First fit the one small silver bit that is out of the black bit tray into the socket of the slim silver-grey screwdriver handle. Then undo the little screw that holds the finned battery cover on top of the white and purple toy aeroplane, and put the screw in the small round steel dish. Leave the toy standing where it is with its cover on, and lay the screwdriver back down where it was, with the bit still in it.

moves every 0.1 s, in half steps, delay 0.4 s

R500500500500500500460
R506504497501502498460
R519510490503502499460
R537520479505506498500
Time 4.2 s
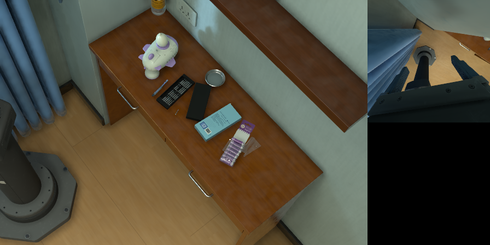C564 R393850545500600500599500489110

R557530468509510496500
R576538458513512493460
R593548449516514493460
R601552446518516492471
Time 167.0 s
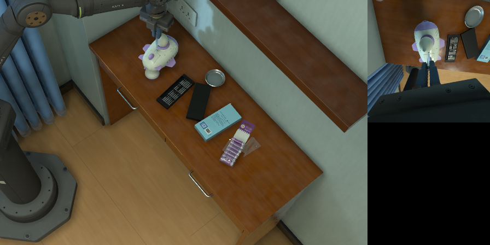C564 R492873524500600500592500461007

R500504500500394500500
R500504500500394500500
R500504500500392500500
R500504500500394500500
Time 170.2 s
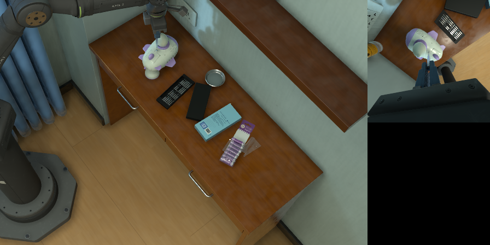C564 R492872524500600500513500401007

R500500500500608500500
R500500500500608500500
R500500500500598500500
R500500500498562499500
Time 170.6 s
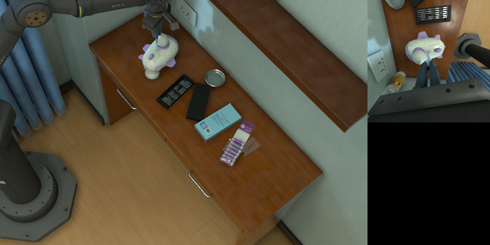C564 R492872524500600500438500421007

hold
R500498500500504500500
hold
R500500500
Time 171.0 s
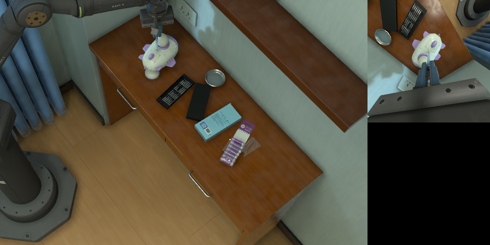C564 R492872524500600500401500487007

hold
hold
hold
R500500500500458500500
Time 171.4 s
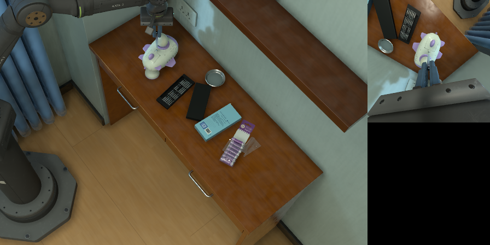C564 R492872524500600500400500498007

R500500500500422500500
R500500500500440500500
R500500500500478500500
R500500500500496500500
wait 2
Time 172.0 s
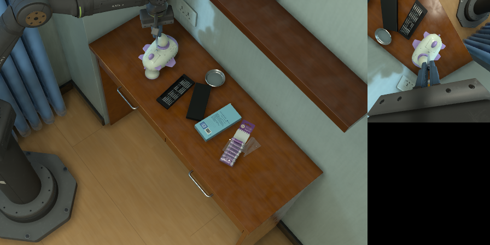C564 R492872524500600500405500470007

hold
R498500499
hold
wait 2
R500502500
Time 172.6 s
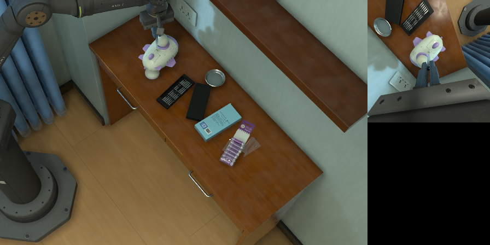C564 R492872524500600500408500460007

R500504500
R500506500
R500506500500498500500
R500504500500492500500
R500504500500480500500
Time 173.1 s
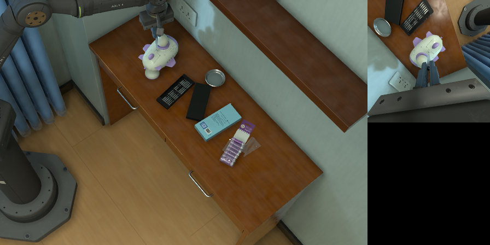C564 R492872524500600500408500460007

R500504500500446500500
R500504500500410500500
R500504500500394500500
R500504500500388500500
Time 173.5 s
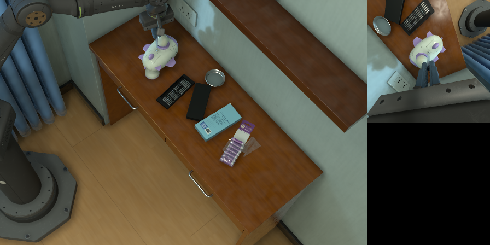C564 R492873524500600500410500456007

R500504500500392500500
R500504500500390500500
R500504500500392500500
R500504500500388500500
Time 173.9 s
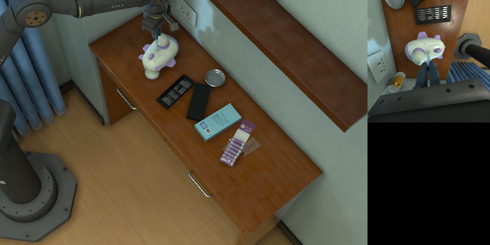C564 R492873524500600500455500411007

R500504500500390500500
R500504500500390500500
R500504500500392500500
R500504500500390500500
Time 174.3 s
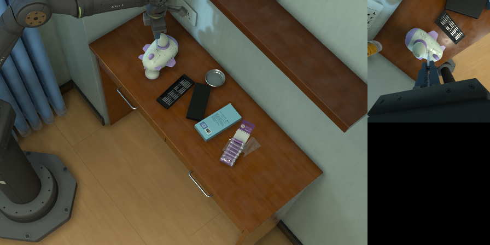C564 R492873524500600500534500406007

R500504500500392500500
R500504500500390500500
R500504500500388500500
R500504500500392500500
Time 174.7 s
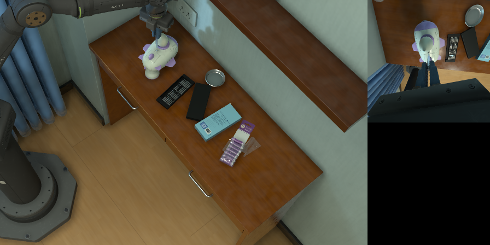C564 R492873524500600500591500459007

R500504500500390500500
R500504500500390500500
R500504500500390500500
R500504500500390500500
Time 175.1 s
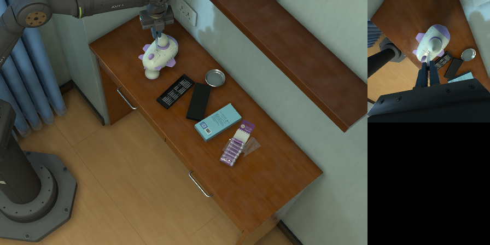C564 R492873524500600500592500538007

R500504500500390500500
R500504500500396500500
R500504500500436500500
R500504500500476500500
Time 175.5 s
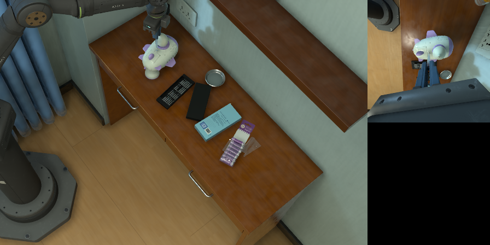C564 R492873524500600500536500593007

hold
hold
R500498500
R500494500500508500500
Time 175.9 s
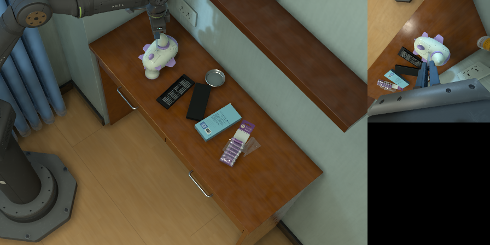C564 R492873524500600500478500598007

R500492500500546500500
R500496500500584500500
R500498500500604500500
R500500500500606500500
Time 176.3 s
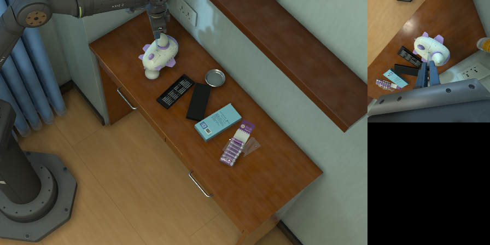C564 R492872524500600500478500598007

R500500500500606500500
R500500500498606499500
R500500500498608499500
R500500500500606500500
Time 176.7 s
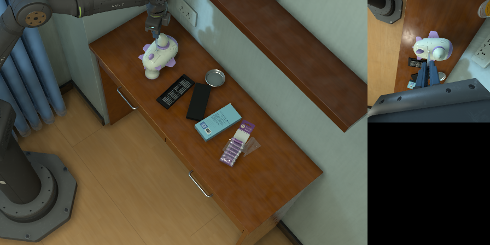C564 R492871524500600500538500592007

R500500500500608500500
R500500500500606500500
R500500500500606500500
R500500500500606500500
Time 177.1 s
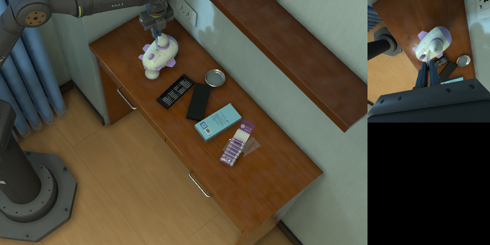C564 R492872524500600500593500537007

R500500500500608500500
R500500500500608500500
R500500500500606500500
R500500500500606500500
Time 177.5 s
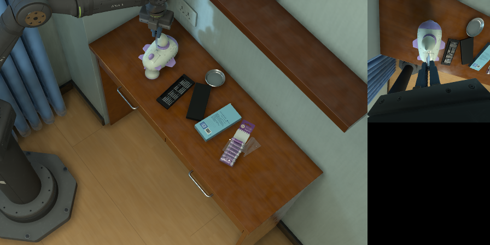C564 R492872524500600500592500460007

R500500500500606500500
R500500500500606500500
R500500500500606500500
R500500500500608500500
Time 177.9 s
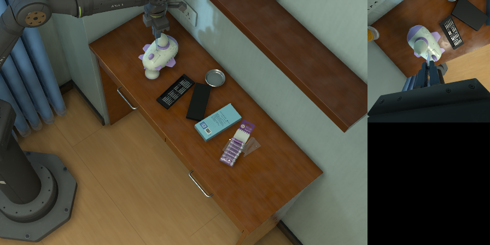C564 R492872524500600500535500406007

R500500500500608500500
R500500500500606500500
R500500500500606500500
R500500500500598500500
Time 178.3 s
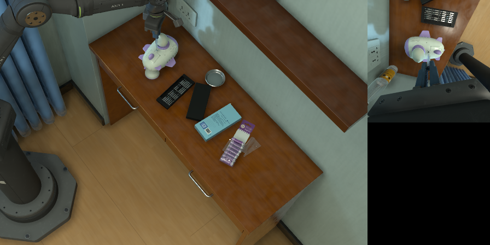C564 R492872524500600500458500409007

R500500500500564500500
hold
hold
hold
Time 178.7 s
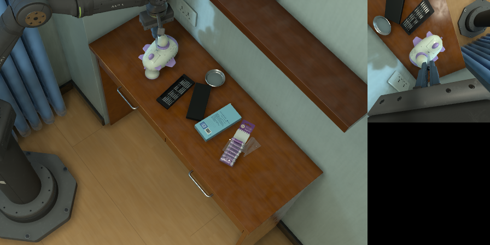C564 R492872524500600500406500466007

hold
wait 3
R503498499500502500500
hold
R500500500
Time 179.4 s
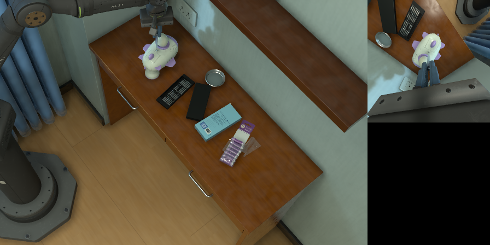C564 R492872524500600500401500484007

hold
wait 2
R500504500
R500506500
R500506500
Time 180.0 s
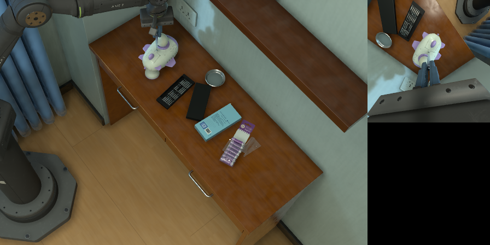C564 R492872524500600500401500485007

R500506500500498500500
R500504500500492500500
R500504500500480500500
R500504500500446500500
R500504500500412500500
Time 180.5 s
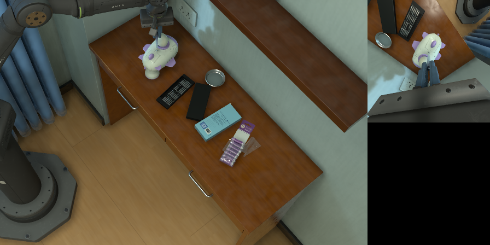C564 R492872524500600500401500485007

R500504500500396500500
R500504500500392500500
R500504500500396500500
R500504500500394500500
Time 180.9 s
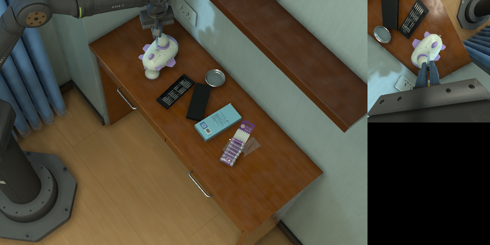C564 R492873524500600500406500466007

R500504500500394500500
R500504500500392500500
R500504500500392500500
R500504500500394500500
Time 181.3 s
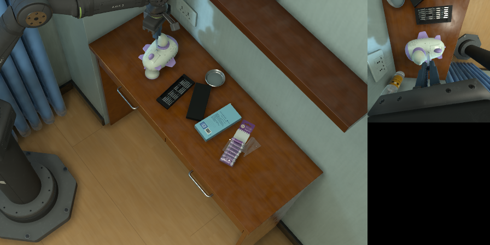C564 R492872524500600500457500410007

R501504498500394500500
R501504498500392500500
R500504500499394497500
R500504500499392497500
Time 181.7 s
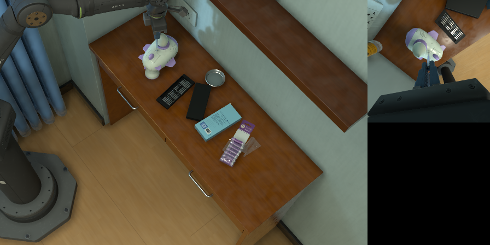C564 R492872524500600500533501406007

R500504500500394500500
R501504498500392500500
R500504500500396500500
R500504500500394500500
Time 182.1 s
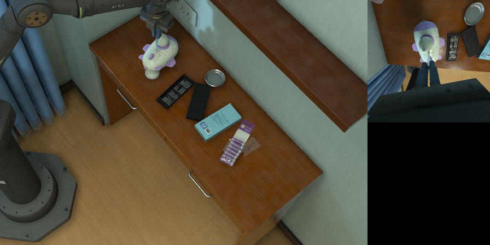C564 R492872524500600500590500457007

R500504500500394500500
R500504500500394500500
R500504500500396500500
R500504500500396500500
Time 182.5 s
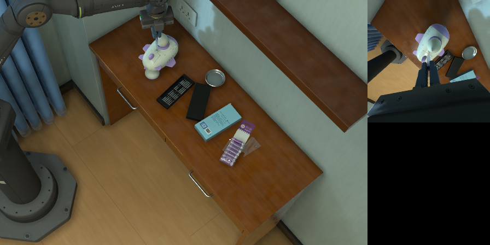C564 R492872524500600500594500533007

R500504500500392500500
R500504500500402500500
R500504500500438500500
R500504500500478500500
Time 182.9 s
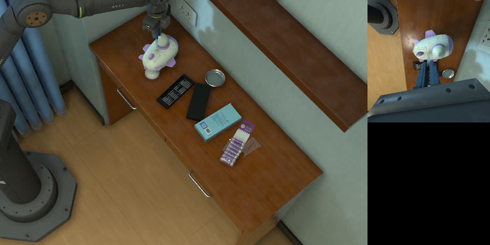C564 R492872524500600500544500590007

hold
hold
R500498500
R500494500500506500500
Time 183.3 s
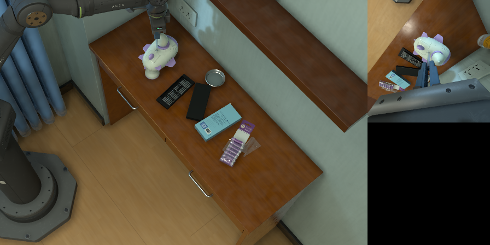C564 R492872524500600500480500598007

R500494500501544498500
R500496500500584500500
R500498500500604500500
R500500500500606500500
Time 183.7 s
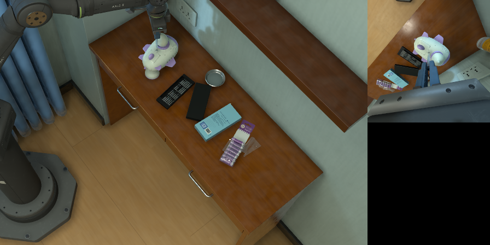C564 R492872524500600500478500598007

R500500500500608500500
R500500500500606500500
R500500500498606499500
R500500500500608500500
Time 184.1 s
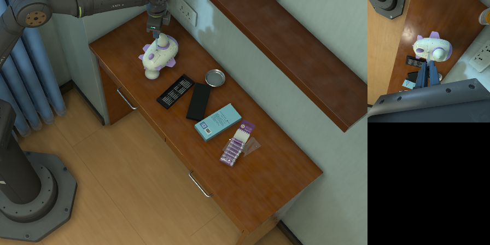C564 R492872524500600500528500596007

R500500500500608500500
R501500498500610500500
R500498500500608500500
R500500500500606500500
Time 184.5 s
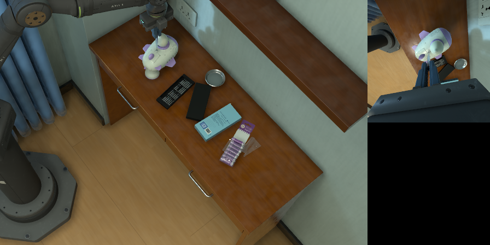C564 R492872524500600500588500547007

R500500500500608500500
R500500500500606500500
R500500500500608500500
R500500500500608500500
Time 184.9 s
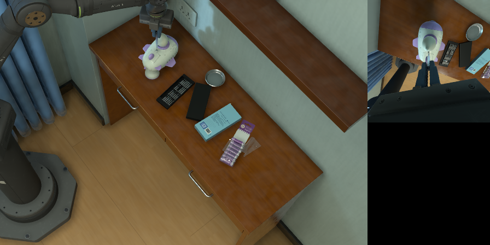C564 R492872524500600500595500470007

R500500500500608500500
R500500500500606500500
R500500500500608500500
R500500500500606500500
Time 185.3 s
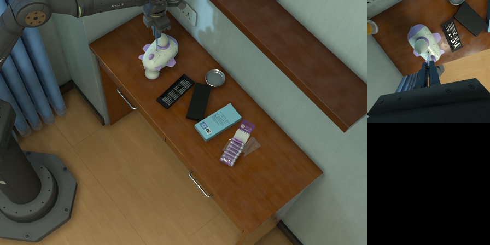C564 R492872524500600500545500410007

R500500500500606500500
R500500500501606498500
R500500500501606498500
R500500500500600500500
